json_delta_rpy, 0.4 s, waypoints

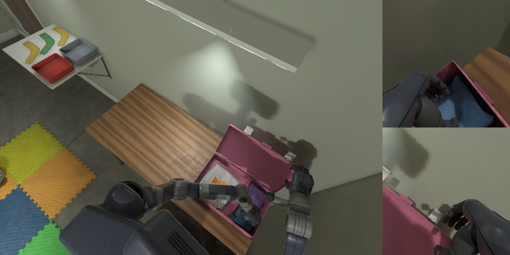R 558 -233 392, 52 7 -85, 84 11 53, 44, tips 15 17 124, 21 76 125, 4 77 125, -13 77 122, -27 79 109. L 386 -233 45, -1 0 -100, 10 100 0, 45, tips 15 -17 124, 21 -77 125, 4 -77 125, -13 -76 122, -27 -79 109. Base. Camera 113 18 1161, 43 25 -87, 58 -81 6

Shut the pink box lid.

{"right": {"grip": 0.47, "thumb": {"thumb_x": 0.0, "thumb_y": -0.3, "thumb_z": 0.2}, "index": {"index_x": 0.0, "index_y": 0.4, "index_z": 0.0}, "middle": {"middle_x": -0.2, "middle_y": 0.2, "middle_z": -0.1}, "ring": {"ring_x": 0.2, "ring_y": 0.0, "ring_z": -0.1}, "little": {"little_x": 0.1, "little_y": 0.2, "little_z": 0.0}}, "left": {"position": {"x": 0.2, "y": -0.1, "z": 6.8}, "thumb": {"thumb_x": 0.1, "thumb_y": 0.5, "thumb_z": 0.1}, "index": {"index_x": 0.0, "index_y": 0.1, "index_z": 0.0}, "middle": {"middle_x": -0.4, "middle_y": -0.3, "middle_z": -0.3}, "ring": {"ring_x": 0.0, "ring_y": -0.1, "ring_z": 0.0}, "little": {"little_x": 0.1, "little_y": -0.1, "little_z": 0.0}}, "base": {"forward": 0.0, "left": 0.1, "turn_left": 0.0}}
